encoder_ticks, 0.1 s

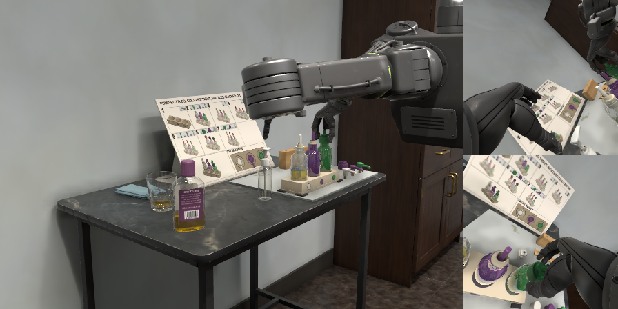R joints 112 38 -122 133 56 -80 119, 443 -126 148, 0 1 -100, 95 -30 -1, 43, tips 13 11 105, 19 67 105, 5 67 105, -9 34 56, -18 33 50. L joints 80 76 -94 134 6 -17 76, 476 137 220, 47 -43 -77, -57 51 -64, 80, tips 13 7 104, 18 -86 105, 3 -85 106, -11 -86 103, -24 -86 87. Torso joints 652. Base. Camera -310 1153 397, 65 -73 -20, -75 -66 -1
3327,2476,665,3559,2685,1142,3397,43,13,11,105,19,67,105,5,67,105,-9,34,56,-18,33,50,2958,2913,977,3574,2118,1850,2908,80,13,7,104,18,-86,105,3,-85,106,-11,-86,103,-24,-86,87,652,0,0,2048

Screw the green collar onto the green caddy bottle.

3337,2455,655,3554,2699,1124,3432,43,13,11,105,19,67,105,5,67,105,-9,34,56,-18,33,50,2956,2914,978,3574,2116,1851,2910,80,13,7,105,18,-86,105,4,-86,106,-11,-86,102,-23,-86,87,652,0,0,2048
